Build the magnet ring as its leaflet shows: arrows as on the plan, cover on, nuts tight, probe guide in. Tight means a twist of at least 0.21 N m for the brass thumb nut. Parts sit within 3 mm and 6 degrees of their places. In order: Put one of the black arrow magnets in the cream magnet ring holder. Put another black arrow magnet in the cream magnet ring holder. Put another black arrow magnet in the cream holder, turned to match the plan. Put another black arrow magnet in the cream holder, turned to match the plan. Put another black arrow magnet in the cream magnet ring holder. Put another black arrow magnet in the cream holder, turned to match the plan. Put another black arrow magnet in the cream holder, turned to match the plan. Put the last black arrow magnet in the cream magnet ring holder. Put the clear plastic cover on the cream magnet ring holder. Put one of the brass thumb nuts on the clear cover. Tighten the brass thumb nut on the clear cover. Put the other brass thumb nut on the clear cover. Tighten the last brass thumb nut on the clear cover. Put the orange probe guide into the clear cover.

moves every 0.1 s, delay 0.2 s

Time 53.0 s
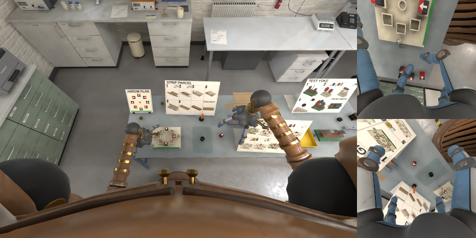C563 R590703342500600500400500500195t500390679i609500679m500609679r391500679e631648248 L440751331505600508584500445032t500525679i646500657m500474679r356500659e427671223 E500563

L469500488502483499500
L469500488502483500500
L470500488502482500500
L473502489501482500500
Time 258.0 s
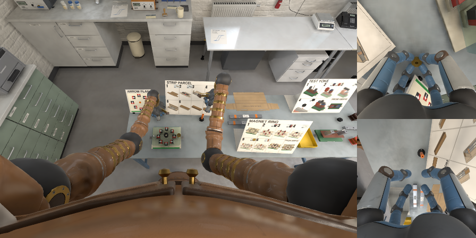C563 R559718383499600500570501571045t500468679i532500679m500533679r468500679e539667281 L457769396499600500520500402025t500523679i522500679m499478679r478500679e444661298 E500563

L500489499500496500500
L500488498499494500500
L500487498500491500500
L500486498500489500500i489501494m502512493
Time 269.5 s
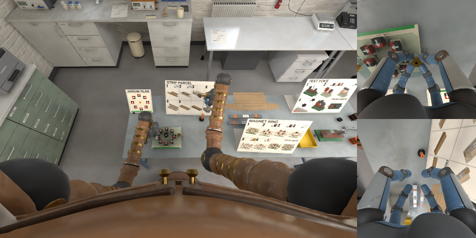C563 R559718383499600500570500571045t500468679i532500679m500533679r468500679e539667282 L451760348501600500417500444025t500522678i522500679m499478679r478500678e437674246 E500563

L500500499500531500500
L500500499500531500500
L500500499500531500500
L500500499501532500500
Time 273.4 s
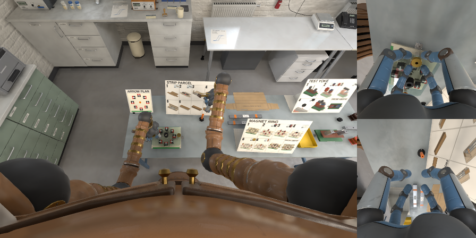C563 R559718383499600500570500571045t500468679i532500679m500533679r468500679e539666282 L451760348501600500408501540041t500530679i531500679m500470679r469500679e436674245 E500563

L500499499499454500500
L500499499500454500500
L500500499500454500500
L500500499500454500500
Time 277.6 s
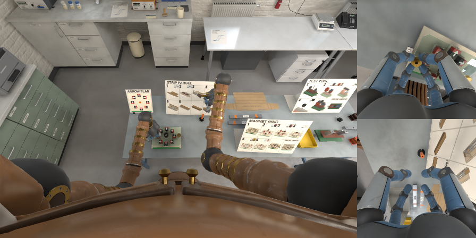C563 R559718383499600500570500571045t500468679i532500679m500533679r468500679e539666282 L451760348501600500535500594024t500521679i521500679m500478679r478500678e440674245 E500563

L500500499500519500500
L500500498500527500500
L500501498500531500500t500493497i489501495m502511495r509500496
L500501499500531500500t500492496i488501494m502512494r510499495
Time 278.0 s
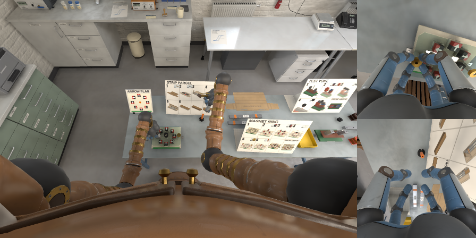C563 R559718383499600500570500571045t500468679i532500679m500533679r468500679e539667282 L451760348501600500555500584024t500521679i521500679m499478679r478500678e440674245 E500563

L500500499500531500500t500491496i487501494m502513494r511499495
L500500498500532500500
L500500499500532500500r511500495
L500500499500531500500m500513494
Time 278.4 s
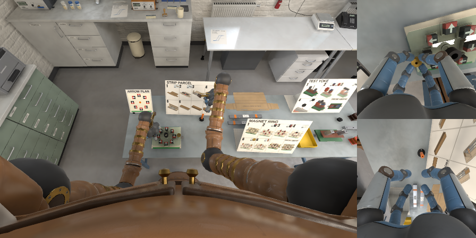C563 R559718383499600500570500571045t500468679i532500679m500533679r468500679e539667282 L451760348500600500591500542023t500521679i521500679m500479679r478500678e439674245 E500563

L500501499500531500500
L500500499500531499500
L500500499500531499500
L500500499500531500500
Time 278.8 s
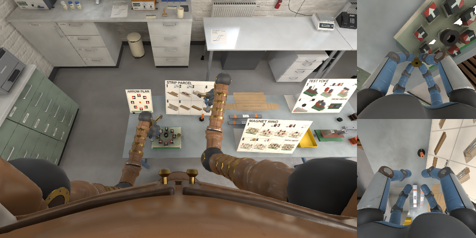C563 R559718383499600500570501571045t500468679i532500679m500533679r468500679e539666282 L451760348500600499600500501023t500521679i521500679m500478679r478500678e439674245 E500563

L500500499500532500500
L500501499500532500500
L500500499501531500500
L500500499501531500500
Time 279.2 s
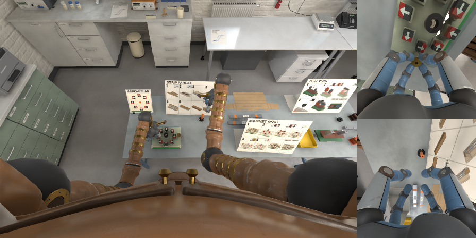C563 R559718383499600500570501571045t500468679i532500679m500533679r468500679e539666282 L451760348501600499588499453023t500521679i521500679m500479679r478500678e439674245 E500563

L500500499500531500500
L500500499500531500500
L500500499500532500500
L500500499500532500500
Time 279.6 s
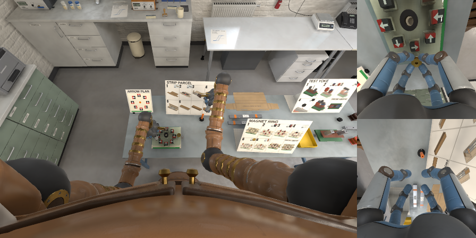C563 R559718383499600500570500571045t500468679i532500679m500533679r468500679e539666282 L451760348501600500551500414023t500521679i521500679m500479679r478500678e439674245 E500563

L500500499500531500500m502513494
L500500499500531500500
L500500499500531500500
L500500499501531500500
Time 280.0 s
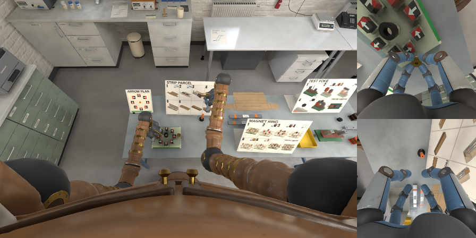C563 R559718383499600500570500571045t500468679i532500679m500533679r468500679e539666282 L451760348501600499504499400023t500521679i521500679m500478679r478500678e438674245 E500563

L500500499501532500500
L500500499500532500500
L500500499500531500500
L500500499500531500500
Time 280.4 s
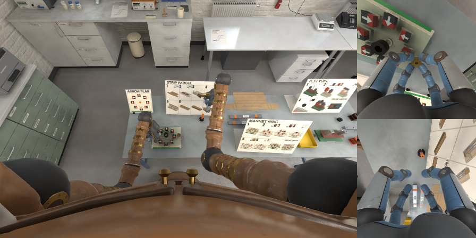C563 R559718383499600500570500571045t500468679i532500679m500533679r468500679e539667282 L451760348501600500456500410023t500521679i521500679m501478679r479500678e438674245 E500563

L500500499501531500500
L500500499501531500500m501513493r510501495
L500500499500531500500
L500500499500532501500
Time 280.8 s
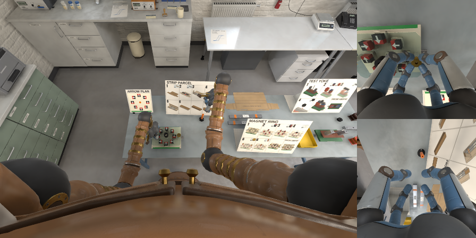C563 R559718383499600500570501571045t500468679i532500679m500533679r468500679e539666282 L451760348501600500423501436023t500521679i521500679m501478679r479500678e438674245 E500563

L500500499501532500500
L500500499500531500500
L500500499500531500500
L500500499501531500500
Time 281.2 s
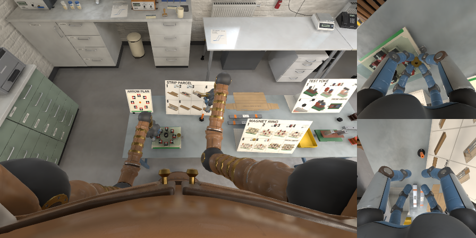C563 R559718383499600500570500571045t500468679i532500679m500533679r468500679e539666282 L451760348501600500401501486023t500521679i521500679m500479679r479500678e438674246 E500563

L500500499501531500500
L500500499500531500500
L500500499500532500500
L500500499500532500500
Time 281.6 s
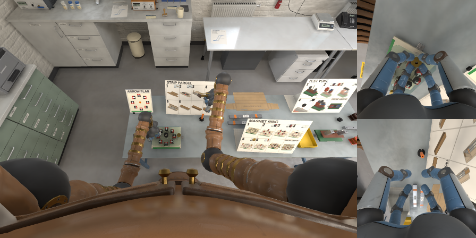C563 R559718383499600500570500571045t500468679i532500679m500533679r468500679e539666282 L451760348501600500404501528023t500521679i521500679m500479679r479500678e437674245 E500563

L500500499501531500500
L500500499501531500500
L500500499500531500500
L500501499500531500500
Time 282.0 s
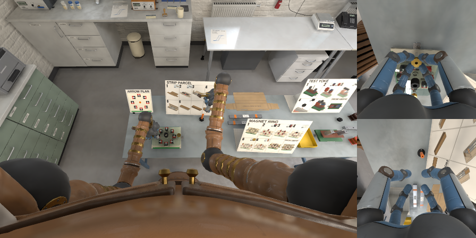C563 R559718383499600500570501571045t500468679i532500679m500533679r468500679e539666282 L451760348500600500433500575023t500521679i521500679m500479679r478500678e437674245 E500563

L500500499500531500500
L500500499500528499500
L500500499500523499500
L500500499501515500500
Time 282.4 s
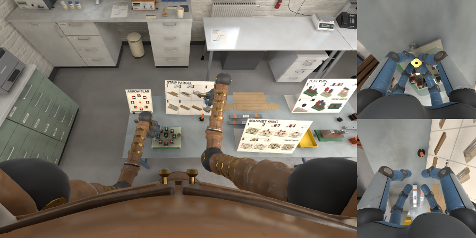C563 R559718383499600500570500571045t500468679i532500679m500533679r468500679e539666282 L451760348501600499474501597023t500521679i521500679m500479679r479500678e437674246 E500563

hold
L500500499500501500500
hold
Lt501491496m500513494
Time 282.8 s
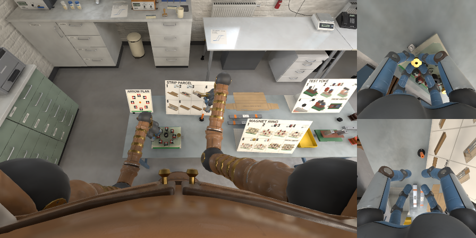C563 R559718383499600500570500571045t500468679i532500679m500533679r468500679e539666282 L451760348501600500488500599023t500521679i521500679m500479679r478500678e437674245 E500563

Lt500496498i494500497m500506497r505500498
Lt500501500i501500500m501500500r499500500
Lm500499500
Lt500502500i502500500m500499500r499500500
Lt500502500i502500500m500498500r498500500
Lt500503500i503500500m500497500r497500500
Lt500507500i508500500m500492500r491500500
Lm500493499r493500500
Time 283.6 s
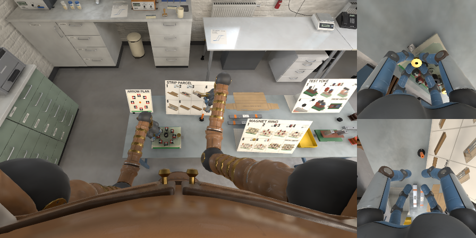C563 R559718383499600500570500571045t500468679i532500679m500533679r468500679e539666282 L450760348501600500488501599029t500524679i524500679m500476680r476500679e437674246 E500563

Lr496500500
Li502500500m500498500
hold
hold
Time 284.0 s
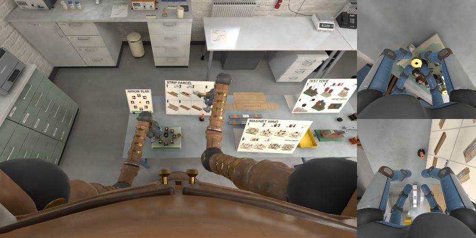C563 R559718383499600500570500571045t500468679i532500679m500533679r468500679e539666282 L451760348501600500488500599042t500531679i531500679m500469679r469500679e437674246 E500563

L500499499500496500500
L500498499500489500500
L501497499500477500500
L501498499500464500500
L500499499500456500500
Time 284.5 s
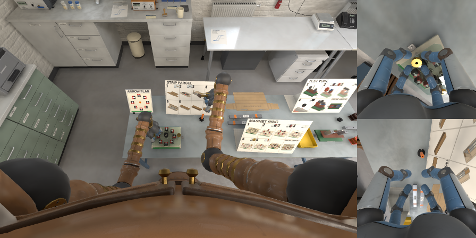C563 R559718383499600500570500571045t500468679i532500679m500533679r468500679e539666282 L451760348501600500475501597042t500531679i531500679m500469679r469500679e437674245 E500563

L500500499500454500500
L500500499500454500500
L500499499499454500500
L500499499499453500500
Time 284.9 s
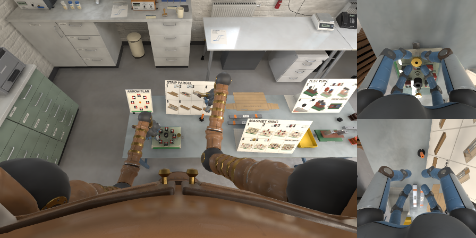C563 R559718383499600500570500571045t500468679i532500679m500533679r468500679e539666282 L451760348501600500420501560042t500531679i531500679m500469679r469500679e437674245 E500563

L500499499500453500500
L500499499500454501500
L500499499500454500500
L500500499500454500500
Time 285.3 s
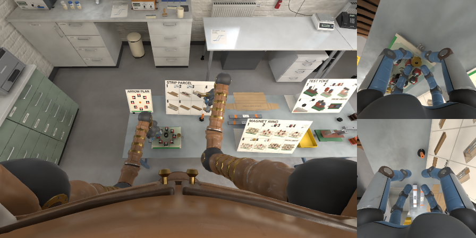C563 R559718383499600500570500571045t500468679i532500679m500533679r468500679e539666282 L451760348501600500400501500042t500531679i531500679m500469679r469500679e438674245 E500563

L500500499499454500500
L500499499499454500500
L501499499500454500500
L501500499500454500500
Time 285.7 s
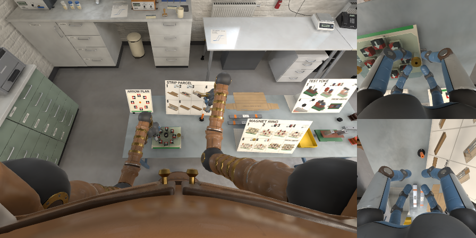C563 R559718383499600500570500571045t500468679i532500679m500533679r468500679e539666282 L451760348501600500431500428042t500531679i531500679m500469679r469500679e438674245 E500563

L500500499500454500500
L500499499500454500500
L500499499500454500500
L500499499500454500500
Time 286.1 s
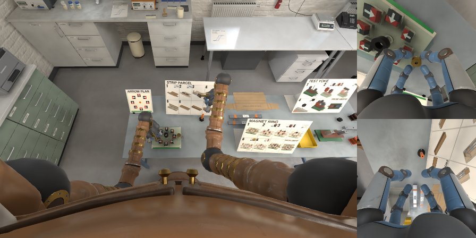C563 R559718383499600500570500571045t500468679i532500679m500533679r468500679e539666282 L451760348500600500495500400042t500531679i531500679m500469679r469500679e439674245 E500563

L500499499500454500500
L500499499500454500500
L500499499500454500500
L500500499500454500500
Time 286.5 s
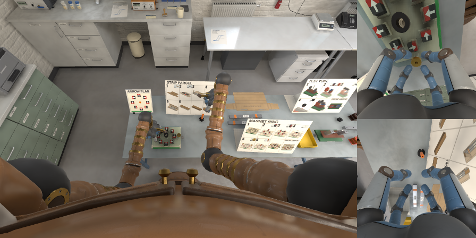C563 R559718383499600500570500571045t500468679i532500679m500533679r468500679e539666282 L451760348500600500563500422042t500531679i531500679m500469679r469500679e439674245 E500563

L500500499500454500500
L500499499500454500500
L501499499500454500500
L501499499500454500500
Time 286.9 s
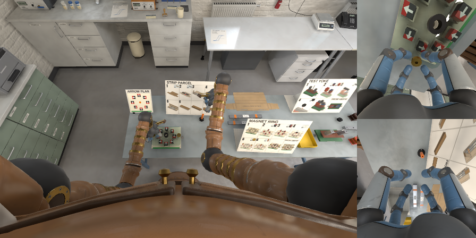C563 R559718383499600500570500571045t500468679i532500679m500533679r468500679e539666282 L451760348500600500597500474042t500531679i531500679m500469679r469500679e440674245 E500563

L500499499500454500500
L500500499500454500500
L500500499500454500500
L500499499500454500500
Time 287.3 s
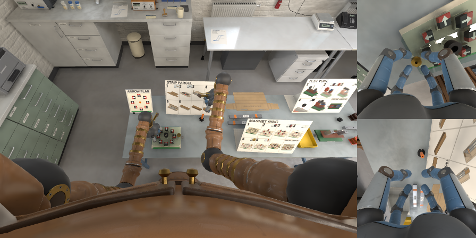C563 R559718383499600500570500571045t500468679i532500679m500533679r468500679e539666282 L451759348501600499590500544042t500531679i531500679m500469679r469500679e440674245 E500563

L500499499500458500500
L500500499500476500500
L500500499500493500500
hold
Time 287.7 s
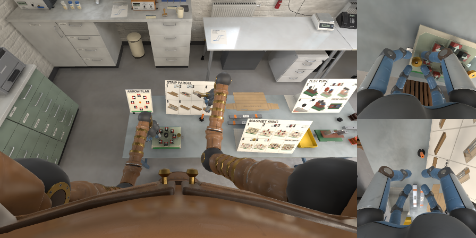C563 R559718383499600500570500571045t500468679i532500679m500533679r468500679e539666282 L451760348501600500541500591042t500531679i531500679m500469679r469500679e441674245 E500563

Lt500496500i496500500m500504500r503500501
Lt500494500i494500500m500506500r504500501
Lt500494500i494500500m500506500r505500500
Lt500494499i494500499m500506499r507500499
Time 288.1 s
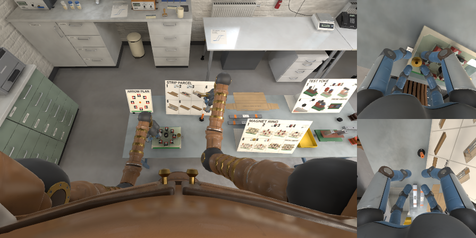C563 R559718383499600500570500571045t500468679i532500679m500533679r468500679e539666282 L451760348501600500535500594038t500528679i529500679m500470679r470500679e441674245 E500563

Lt500494499i494500499m500506499r506500499
Lt500497500i494500500m500505500r506500500
Lt500500499i495500500m500502500r501500500
Lt500497498i496500498m500504498r504500498
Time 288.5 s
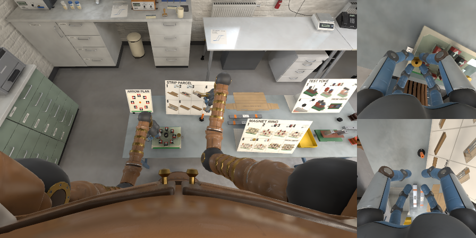C563 R559718383499600500570500571045t500468679i532500679m500533679r468500679e539666282 L451760348501600500535500594026t500522679i523500679m500477679r477500679e441674245 E500563

Lt500493496i492500495m500508495r509500495
Lt500491496i491500494m500510494r511500494
Lt500493497i493499496m500507496r508500496
hold
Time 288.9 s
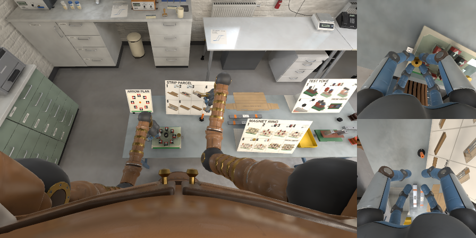C563 R559718383499600500570500571045t500468679i532500679m500533679r468500679e539666282 L451760348501600500535500594024t500522679i521500679m500478678r478500679e441674245 E500563

Li492500496
Lm500508496r508501496
hold
L500499499500502500500r509501496
L500499499500509500500t500493497i491500496m499509496
L500499499500517500500i491500495r509500495
L501500499500524500500i491501495m501509496
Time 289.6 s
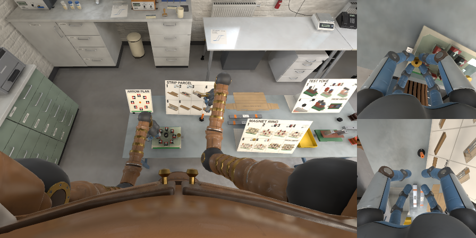C563 R559718383499600500570500571045t500468679i532500679m500533679r468500679e539666282 L451760348501600500536500593024t500522679i521500679m500478678r478500679e441674245 E500563

L501500498500530500500t500493496i491501495r510499495
L500500498500532500500t500492496i490502495m501511495r511499495
L500500498500531500500
L500500498500531500500
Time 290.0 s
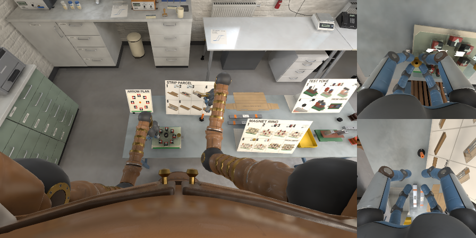C563 R559718383499600500570500571045t500468679i532500679m500533679r468500679e539667282 L451760348501600499567500575023t500521679i521500678m500478678r478501678e440674245 E500563

L500500498501531500500m501510495
L500501498501531500500
L500500499500532500500
L500500499500532500500
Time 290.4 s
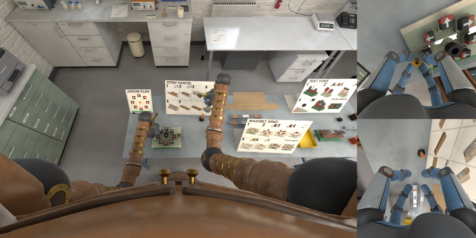C563 R559718383499600500570501571045t500468679i532500679m500533679r468500679e539666282 L451760348501600500596499529023t500521679i521500678m500479678r478500678e440674245 E500563

L500500499500531500500
L500500499500531500500
L500500499500531500500
L500500499500531500500
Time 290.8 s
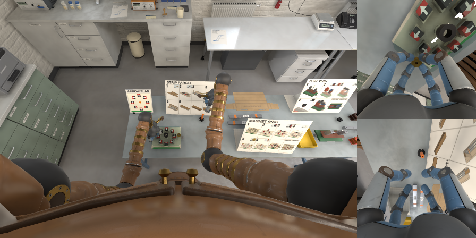C563 R559718383499600500570500571045t500468679i532500679m500533679r468500679e539667282 L451760348501600500599499486023t500521679i521500678m500479678r478500678e440674245 E500563

L500500499500532500500
L500500499501532500500
L500500499501531500500
L500500499500531500500
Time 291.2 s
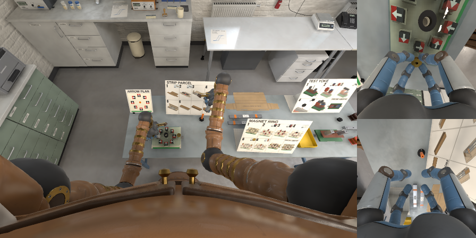C563 R559718383499600500570501571045t500468679i532500679m500533679r468500679e539666282 L451760348500600499581499441023t500521679i521500678m500479678r478500678e440674245 E500563

L500500499500531500500
L500500499500531500500
L500500499500531500500
L500500499500532500500
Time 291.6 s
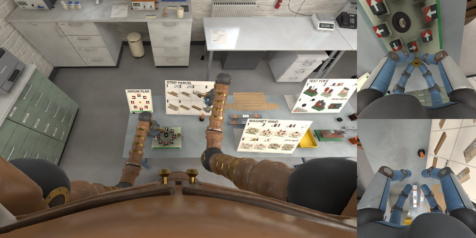C563 R559718383499600500570500571045t500468679i532500679m500533679r468500679e539666282 L451760348500600500543500410023t500521679i521500678m500479678r478500678e439674245 E500563

L500499499500532500500
L500500499501531500500
L500500499501531500500
L500500499500531500500
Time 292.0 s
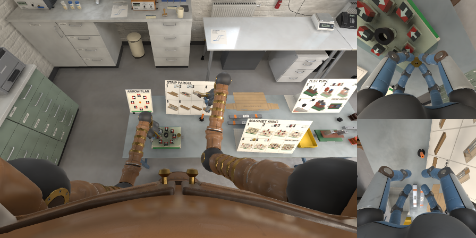C563 R559718383499600500570501571045t500468679i532500679m500533679r468500679e539666282 L451760348500600499495499400023t500521679i521500678m500479678r478500678e439674246 E500563

L500500499500531500500
L500500499500531500500
L500500499500532500500
L500500499500532500500
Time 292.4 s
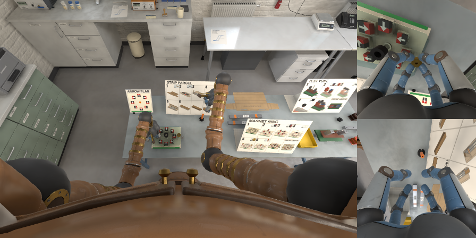C563 R559718383499600500570500571045t500468679i532500679m500533679r468500679e539666282 L451760348500600500444500417023t500521679i521500678m500479678r478500678e439674245 E500563

L500500499500531500500
L500499499500531500500i489503494
L500500499500531500500
L500500499501531499500
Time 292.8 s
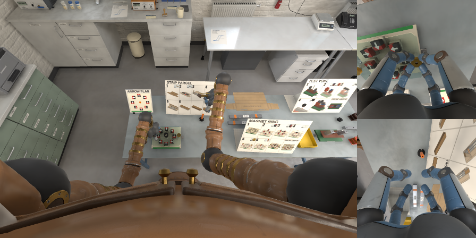C563 R559718383499600500570500571045t500468679i532500679m500533679r468500679e539666282 L451760348500600500412500453023t500521679i521500678m500479678r478500678e439674246 E500563

L500500499501531499500
L500500499500532500500
L500500499500532500500
L500500499500531500500
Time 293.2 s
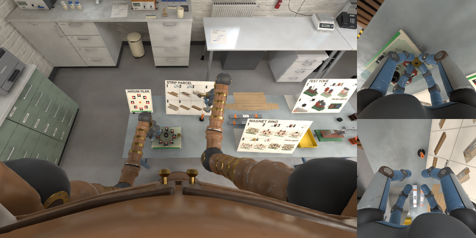C563 R559718383499600500570500571045t500468679i532500679m500533679r468500679e539666282 L451760348501600500400501500023t500521679i521501678m500479678r478500678e438674245 E500563

L500500499500531500500
L500500499501531500500
L500500499501531500500
L500499499500532500500
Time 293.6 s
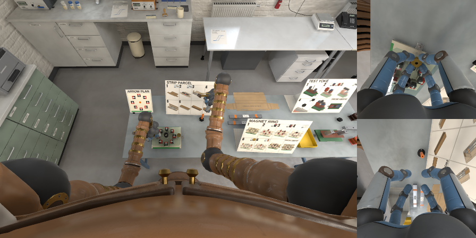C563 R559718383499600500570500571045t500468679i532500679m500533679r468500679e539666282 L451760348501600500412501548023t500521679i521501678m500479678r478500678e438674245 E500563

L500500499500532500500
L500500499500531500500i490502495m502510494r511499494
L500500499500531500500
L500500499500529500500
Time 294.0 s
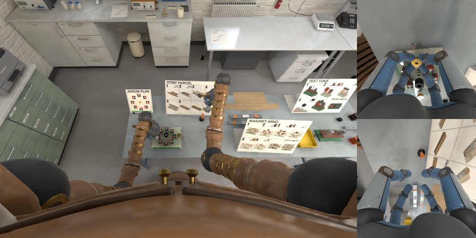C563 R559718383499600500570500571045t500468679i532500679m500533679r468500679e539666282 L450760348501600500440501580023t500521679i521501678m500479678r478500678e438674245 E500563

L500500499500524500500
L500500499500518500500
hold
hold
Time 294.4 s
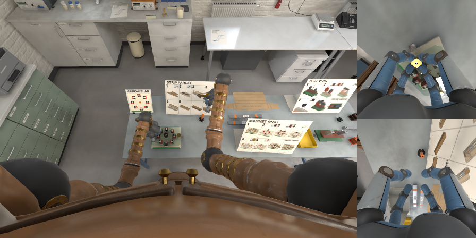C563 R559718383499600500570501571045t500468679i532500679m500533679r468500679e539666282 L450760348501600499483501599023t500521679i521501678m501478678r478500678e438674246 E500563

L500500498500500500500t500494497i491501496m500509496r509499496
Lt500497498i496500498m500504498r504500498
Lt500501500i501500500m500499500r499500500
L500500499t500501500i501500500
Lt500501500i502500500m500498500r499500500
Lt500502500i502500500m500498500r498500500
